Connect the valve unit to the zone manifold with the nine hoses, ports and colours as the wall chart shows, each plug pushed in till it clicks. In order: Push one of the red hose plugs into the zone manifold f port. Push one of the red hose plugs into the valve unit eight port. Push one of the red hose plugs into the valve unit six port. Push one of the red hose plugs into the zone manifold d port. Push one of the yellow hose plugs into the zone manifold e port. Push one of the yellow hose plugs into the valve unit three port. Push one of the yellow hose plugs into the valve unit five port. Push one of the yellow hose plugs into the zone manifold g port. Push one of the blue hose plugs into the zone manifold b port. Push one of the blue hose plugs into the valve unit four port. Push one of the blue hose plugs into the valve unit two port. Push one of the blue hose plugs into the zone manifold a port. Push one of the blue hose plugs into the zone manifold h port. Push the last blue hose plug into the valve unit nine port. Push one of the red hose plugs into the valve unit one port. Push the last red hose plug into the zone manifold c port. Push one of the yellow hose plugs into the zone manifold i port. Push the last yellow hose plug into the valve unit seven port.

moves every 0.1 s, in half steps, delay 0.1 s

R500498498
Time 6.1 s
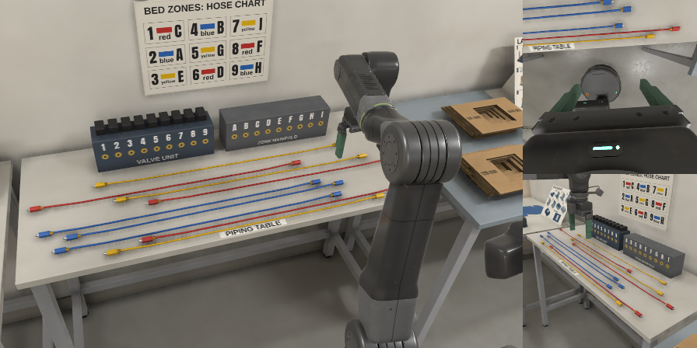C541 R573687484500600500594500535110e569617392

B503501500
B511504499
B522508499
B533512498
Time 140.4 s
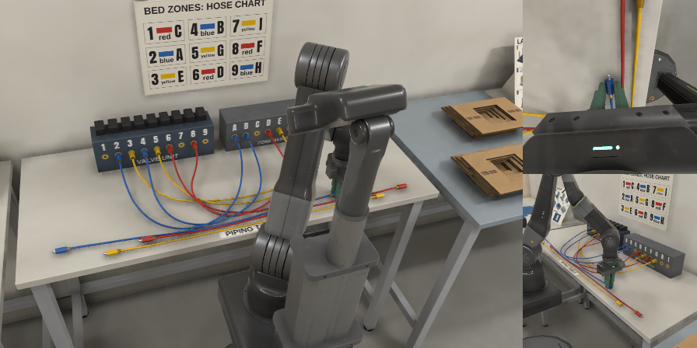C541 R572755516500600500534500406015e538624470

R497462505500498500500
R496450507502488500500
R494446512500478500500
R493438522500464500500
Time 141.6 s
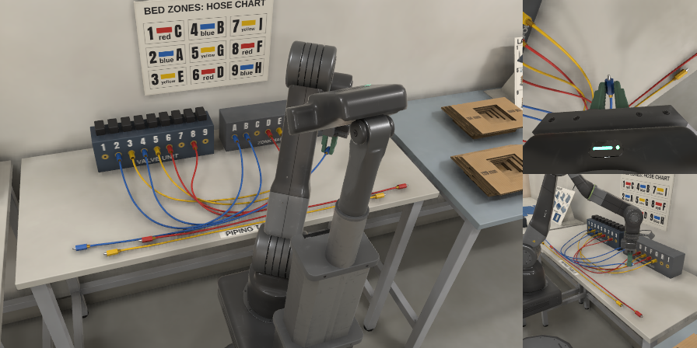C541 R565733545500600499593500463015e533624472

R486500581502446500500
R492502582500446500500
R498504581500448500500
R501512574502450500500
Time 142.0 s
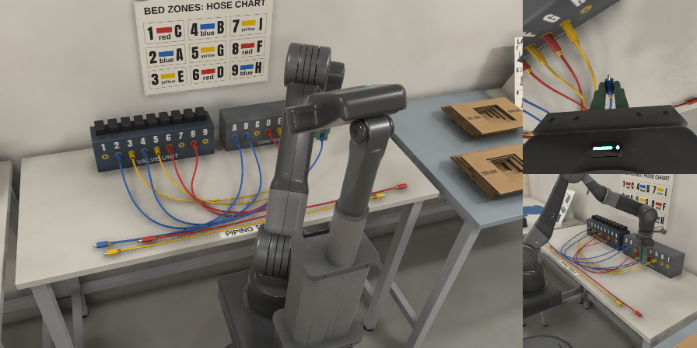C541 R562734564500600499600500503015e533631485

R499522566502454500500
R494530553502468500500
R489534540500484500500
R487526532500494500500
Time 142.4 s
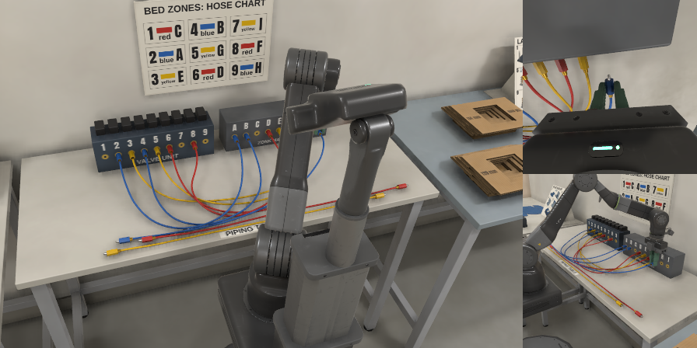C541 R562739577500600500595500531015e533639497

R488516529
R492506518
hold
hold
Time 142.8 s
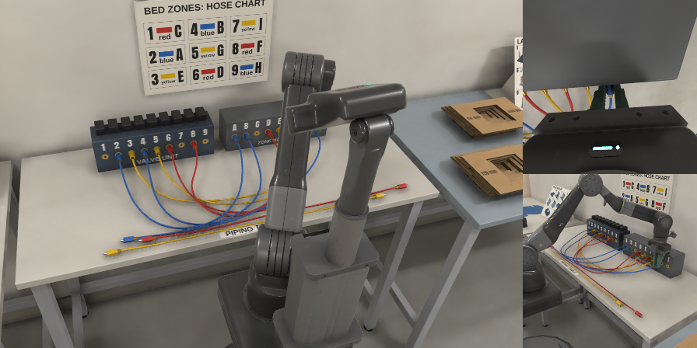C541 R560743583500600499595500533015e533644503

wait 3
R499496496
hold
R500496498
hold
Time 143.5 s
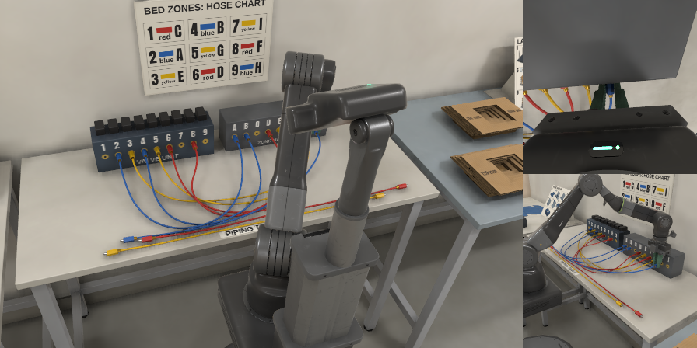C541 R560743582500600500595500533015e533644503

hold
hold
R497496503
R494496510
R493496514
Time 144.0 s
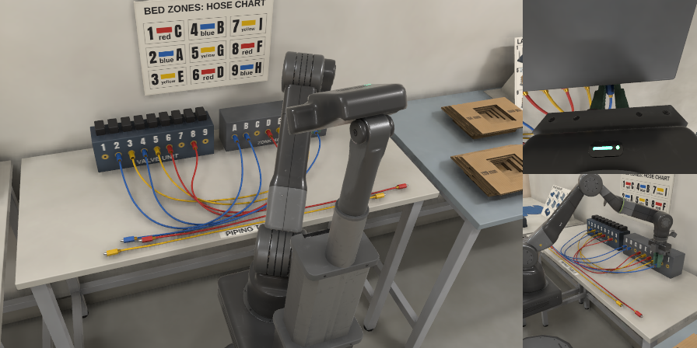C541 R559742583500600500595500532015e533644503

R492496516
R490498521
R489496525502500500500
R492498520
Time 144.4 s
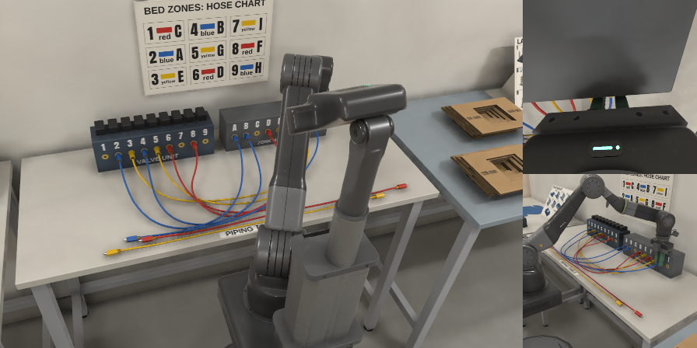C541 R558742587500600498595500533015e532647506

R494498512
R499498502
R501496498
R501496496
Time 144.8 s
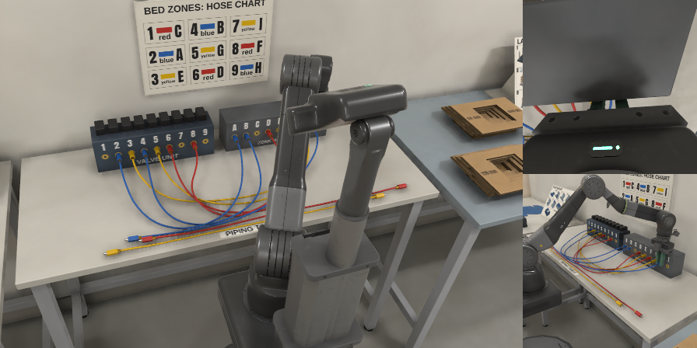C541 R558742588500600499595500533015e532648507

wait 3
R500496498500500500515
R500496498500500500510
hold
hold
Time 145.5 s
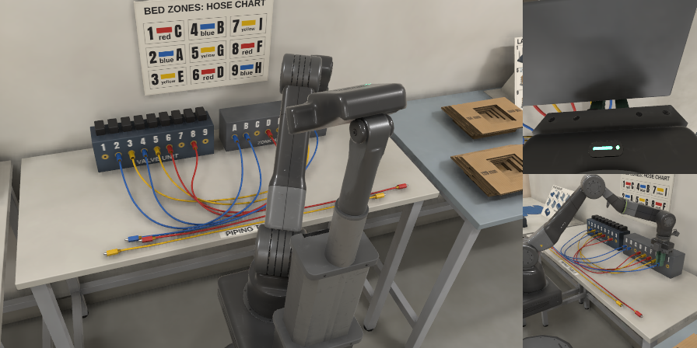C541 R558742588500600499594500533015e532647506

hold
hold
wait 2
R501478485
R502456473502498500500
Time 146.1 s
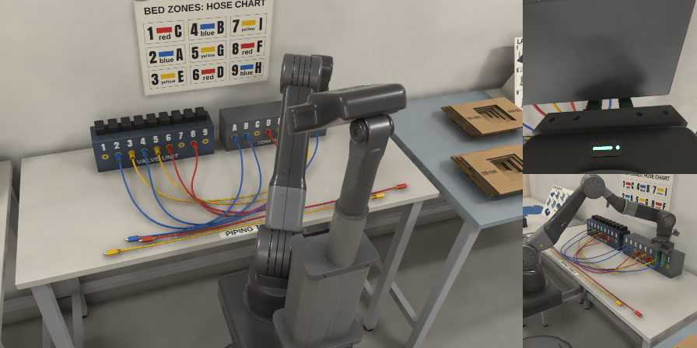C541 R558742588500600500595500533025e532647506

R492444457502494500500
R475448444500488500500
R449462432500480500500
R426480423500474500500
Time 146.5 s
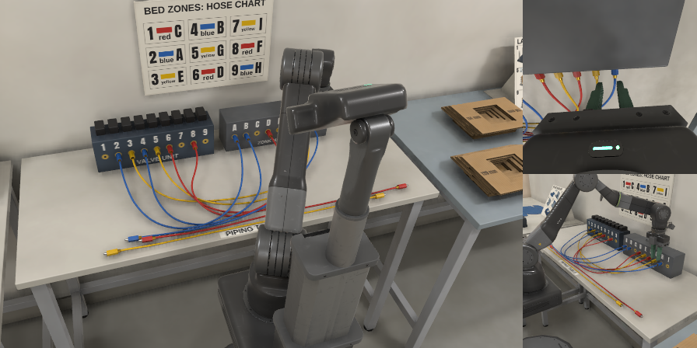C541 R556732579500600501593499537025e530638497

R411492418498472500500
R404498416498470500500
R404500414500470500500
R405498411500470500500
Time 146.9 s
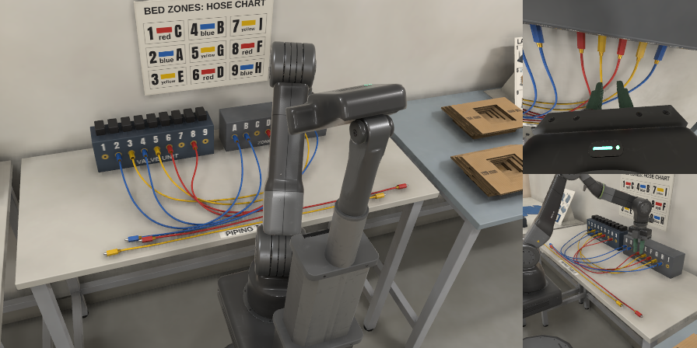C541 R538730562500600500583500556025e522628481

R403498412498470500500
R403500412498470500500
R404500414500470502500
R404498414500470502500
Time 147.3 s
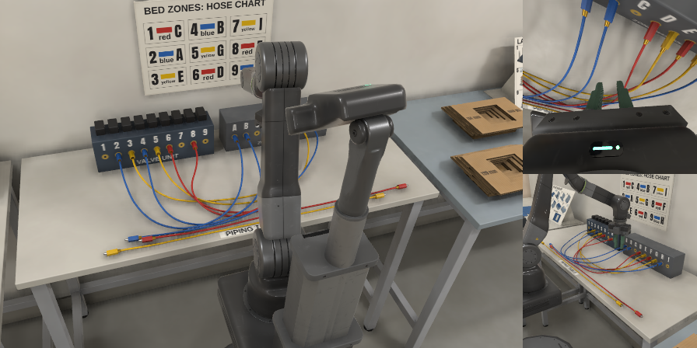C541 R517730543501600500568499573025e516621465

R404498416498470500500
R402500416498470500500
R402498416499470502500
R402498414500470502500
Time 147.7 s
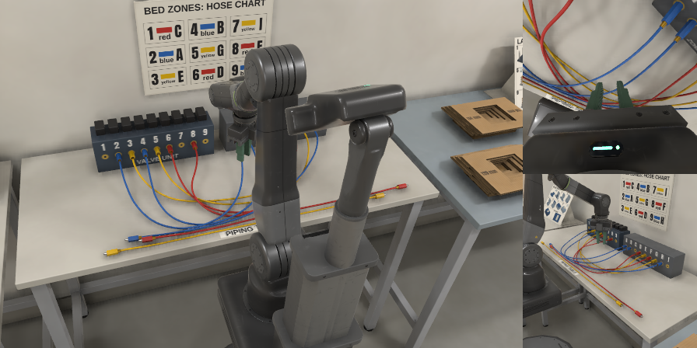C541 R496730525501600500550499587025e512617451

R402498414500470500500
R402500416498470500500
R402502416499470502500
R400500415499470502500
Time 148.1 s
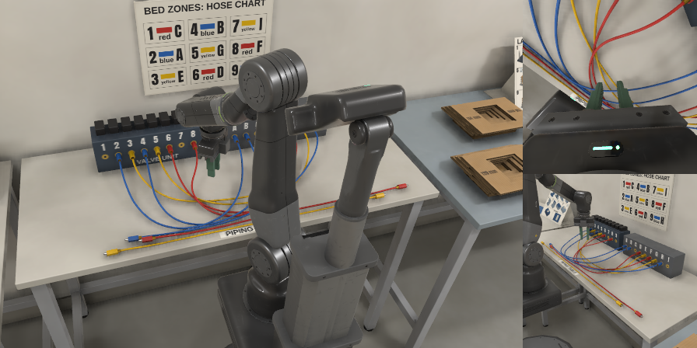C541 R475730506501600501529499596025e511615441

R399498413499470502500
R400498415499470502500
R402500414498470500500
R402502416498470500500
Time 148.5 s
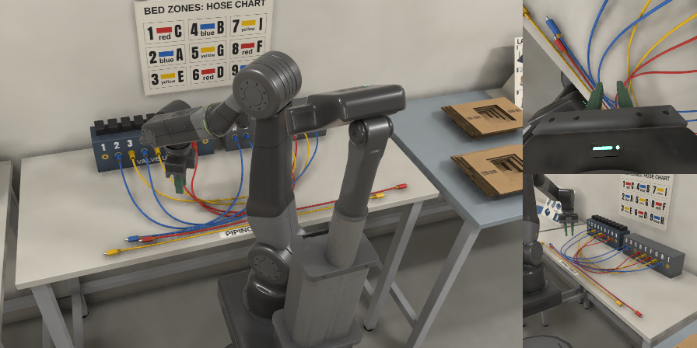C541 R453730487500600501506499600025e508615437

R405506418499470502500
R412514422499470502500
R426532439499474502500
R447548457498480500500
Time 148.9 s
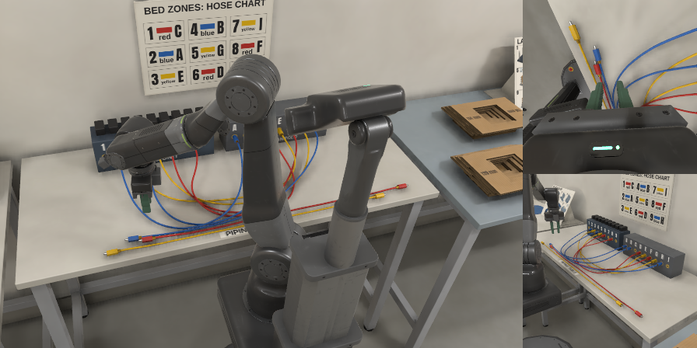C541 R434732468500600501483499599025e499617435

R470552478498488500500
R488546493499494502500
R498528499
hold
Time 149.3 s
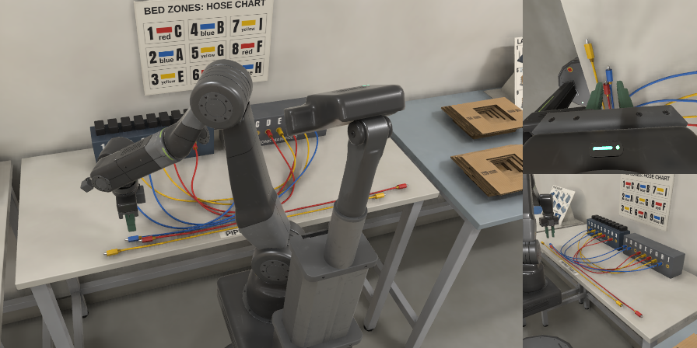C541 R426742462500600500473500596025e488620435

R502500500500500500500
hold
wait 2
R503500503
hold
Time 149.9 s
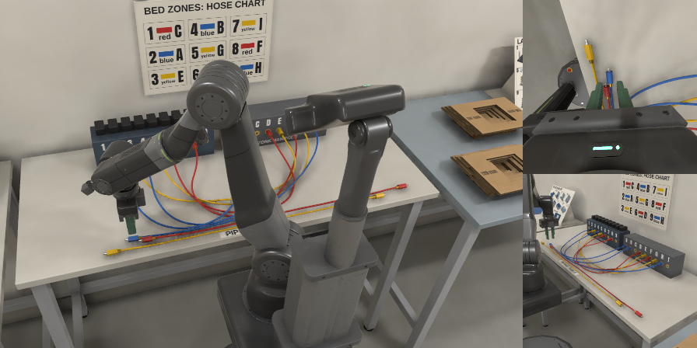C541 R426743462500600500473500596025e487620435

hold
hold
R500514500500500500496
R500530498500498500495
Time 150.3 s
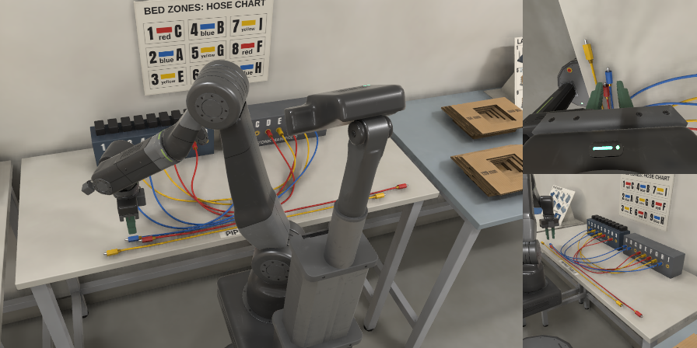C541 R426744463500600500473500596025e487620435

R500540498
R502540500
R502532501
R502524501
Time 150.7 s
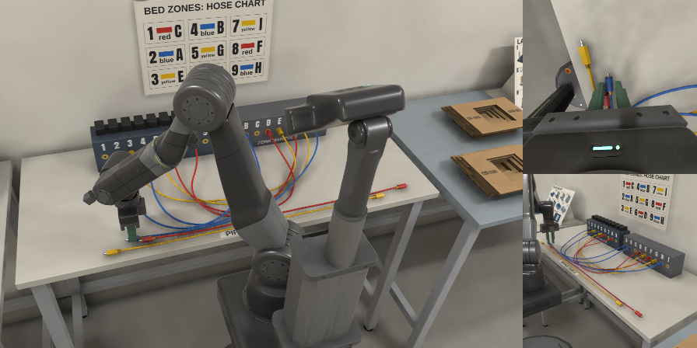C541 R426752462501600500472500596020e480623436

R504512501
R506502501
R506498501
hold
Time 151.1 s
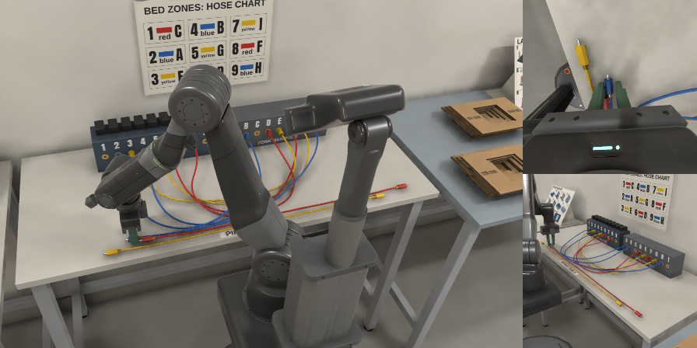C541 R426755463500600500472500596020e478624437

hold
R502500500500500500480
hold
hold
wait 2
